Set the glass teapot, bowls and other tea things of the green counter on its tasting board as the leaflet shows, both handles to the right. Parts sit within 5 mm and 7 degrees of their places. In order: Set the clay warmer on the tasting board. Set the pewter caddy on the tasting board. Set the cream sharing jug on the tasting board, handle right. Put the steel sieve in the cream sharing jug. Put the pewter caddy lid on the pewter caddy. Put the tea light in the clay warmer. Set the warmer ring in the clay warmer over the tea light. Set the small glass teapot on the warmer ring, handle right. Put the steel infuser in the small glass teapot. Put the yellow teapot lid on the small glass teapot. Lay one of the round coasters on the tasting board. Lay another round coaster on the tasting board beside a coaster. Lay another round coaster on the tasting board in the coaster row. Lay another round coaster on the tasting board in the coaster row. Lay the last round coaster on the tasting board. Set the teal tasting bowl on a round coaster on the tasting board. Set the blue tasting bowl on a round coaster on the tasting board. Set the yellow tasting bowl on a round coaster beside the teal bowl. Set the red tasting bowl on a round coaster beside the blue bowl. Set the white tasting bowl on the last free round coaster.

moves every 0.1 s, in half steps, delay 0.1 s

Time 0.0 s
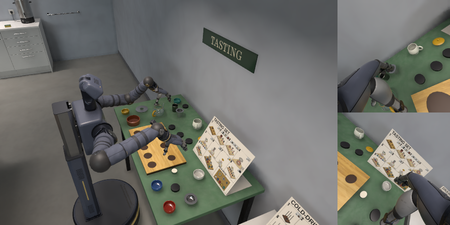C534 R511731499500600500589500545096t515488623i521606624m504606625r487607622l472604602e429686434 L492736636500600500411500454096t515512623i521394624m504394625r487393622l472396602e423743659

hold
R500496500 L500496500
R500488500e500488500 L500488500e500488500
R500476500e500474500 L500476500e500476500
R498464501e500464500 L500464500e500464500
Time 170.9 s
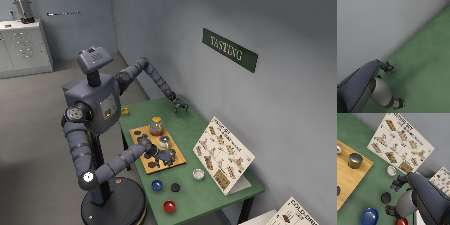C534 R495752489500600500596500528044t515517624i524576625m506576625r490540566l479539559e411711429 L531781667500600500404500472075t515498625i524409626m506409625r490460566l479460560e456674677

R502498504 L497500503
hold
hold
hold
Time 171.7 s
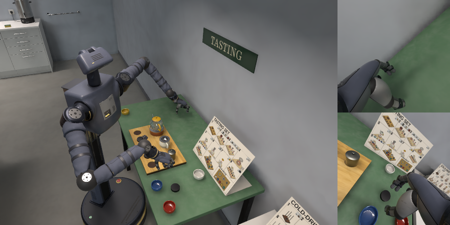C534 R498757488500600500597500525057t515511625i524583626m506583625r490540566l479539559e412713431 L532776669500600500404500472075t515498625i524409626m506409625r490460566l479461560e454671678

R551582483500512500500 L514464570500492500500
R554590484500512500500 L519484589500490500500
R552586485499512498500 L522502597500488500500
R539566489499510498500 L519510589500488500500
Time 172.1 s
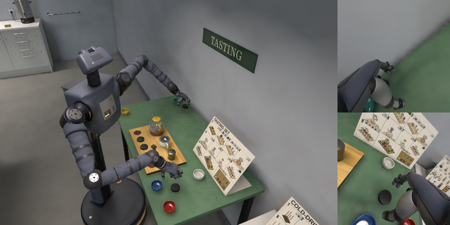C534 R509775484499600501599501516075t515502624i524591625m506591625r490540566l479539559e417720438 L535772687500600500406500465075t515498625i524409626m506409625r490460566l479461560e454670677

R521546494499506498500 L517508579500490500500
R511530495499504498500 L514508572500492500500
R506516498 L513510564500492500500
L513514557502494499500
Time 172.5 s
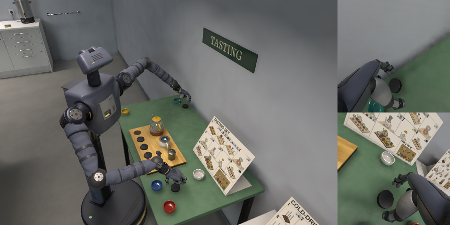C534 R513782483500600500599500513075t515502624i524591625m506591625r490540566l479539559e418723442 L539775702500600499409499459075t515498625i524409626m506409625r490460566l479461560e459674676

L511520554502494499500
L508532540
L505536524500498500500
L503524512
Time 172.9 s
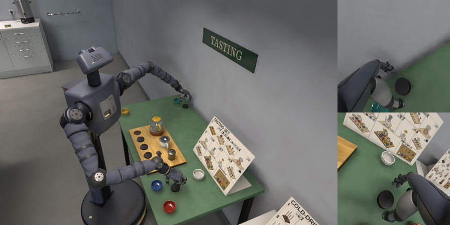C534 R513782484500600500599500513075t515502624i524591625m506591625r490540566l479539559e418723442 L541781711500600500410500456075t515498625i524409626m506409625r490460566l479461560e465682673

L500508504
hold
hold
hold
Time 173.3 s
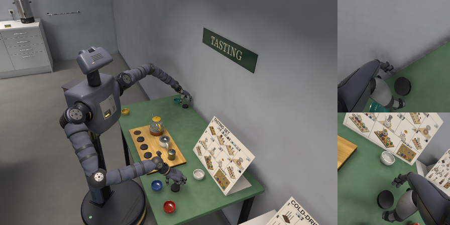C534 R513782483500600500599500513075t515502624i524591625m506591625r490540566l479539559e418723442 L541782711500600500410500456075t515498625i524409626m506409625r490460566l479461560e465683672

hold
L501502497
L501502497
hold
hold
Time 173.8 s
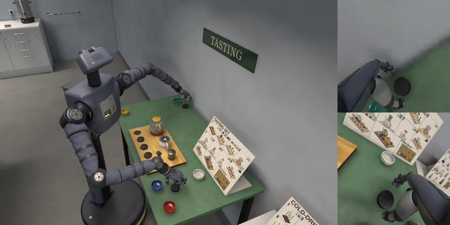C534 R513782483500600500599500513075t515502624i524591625m506591625r490540566l479539559e418723442 L541782711500600500410500456075t515498625i524409626m506409625r490460566l479461560e465683672

L502518499
L502536499
L502542499
L501534502
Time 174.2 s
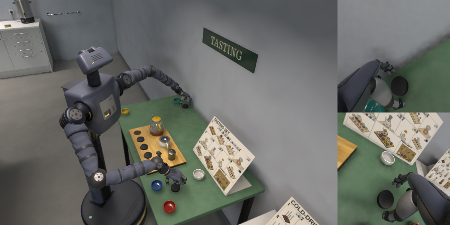C534 R513782483500600500599500513075t515502624i524591625m506591625r490540566l479539559e418723442 L542788711500600500410500456075t515498625i524409626m506409625r490460566l479461560e467689670

L498520501
L498506501
hold
Lt500498500i500503500m500504500
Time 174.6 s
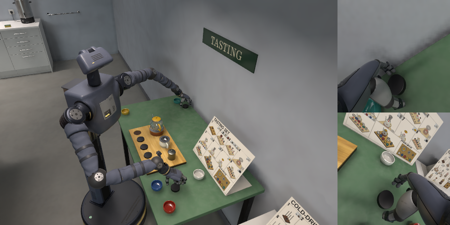C534 R513782483500600500599500513075t515502624i524591625m506591625r490540566l479539559e418723442 L541791711500600500410500456075t515498625i524409626m506409625r490460566l479461560e468692669

Lt500490500i500510500m500512500
Li500510500m500512500
Lt500491500i500510500m500512500
Lt500491500i500510500m500505500
